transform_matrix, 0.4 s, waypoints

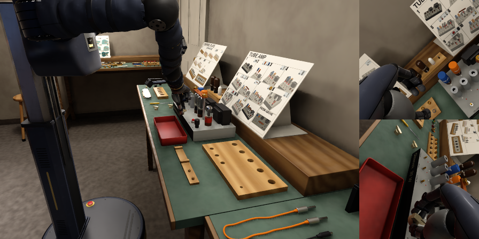R 467 30 102, 25 -3 -97, 11 99 0, 13, tips 15 32 124, 24 61 126, 7 60 125, -10 43 56, -22 42 51. L 459 330 315, 0 0 -100, -100 0 0, 31, tips 15 -24 124, 24 -69 125, 6 -70 125, -10 -40 66, -21 -39 59. Base. Camera 402 -915 450, 5 92 -38, 100 -6 0
right matrix: -0.962 0.105 0.253 0.467 0.101 0.994 -0.031 0.030 -0.255 -0.005 -0.967 0.102; gripper: 0.013; thumb: 0.015 0.032 0.124; index: 0.024 0.061 0.126; middle: 0.007 0.060 0.125; ring: -0.010 0.043 0.056; little: -0.022 0.042 0.051
left matrix: 0.003 -1.000 0.001 0.459 -1.000 -0.003 -0.003 0.330 0.003 -0.001 -1.000 0.315; gripper: 0.031; thumb: 0.015 -0.024 0.124; index: 0.024 -0.069 0.125; middle: 0.006 -0.070 0.125; ring: -0.010 -0.040 0.066; little: -0.021 -0.039 0.059
base: 0.000 0.000 0.000

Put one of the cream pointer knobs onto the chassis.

right matrix: -0.962 -0.090 0.258 0.481 -0.087 0.996 0.023 0.124 -0.259 0.000 -0.966 0.120; gripper: 0.000; thumb: 0.017 0.044 0.121; index: 0.022 0.054 0.123; middle: 0.006 0.054 0.123; ring: -0.011 0.043 0.056; little: -0.021 0.040 0.053
left matrix: 0.003 -1.000 0.002 0.460 -1.000 -0.003 -0.004 0.330 0.004 -0.002 -1.000 0.316
